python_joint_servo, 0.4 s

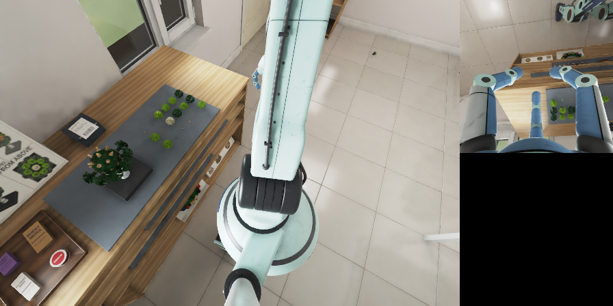R joints 69 26 111 6 42 -126, 168 -428 1001, 0 0 -100, 60 80 0, 51, tips 0 -34 147, 29 17 146, -29 17 147. Torso joints 322. Base. Head -60 62. Camera 1 156 1554, 23 -41 -88, -87 -50 0
arm.servo_j([1.201, 0.451, 1.939, 0.100, 0.732, -2.199])
arm.gripper.move(0.051)
arm.move_thumb(0.000, -0.034, 0.147)
arm.move_index(0.029, 0.017, 0.146)
arm.move_middle(-0.029, 0.017, 0.147)
torso.move(0.322)
base.move(0.000, 0.000, 0.000)
head.move(-1.047, 1.082)

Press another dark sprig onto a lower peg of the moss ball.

arm.servo_j([1.200, 0.451, 1.939, 0.099, 0.732, -2.198])
arm.move_middle(-0.029, 0.016, 0.147)
base.move(-0.024, -0.069, -0.024)
head.move(-1.045, 1.081)
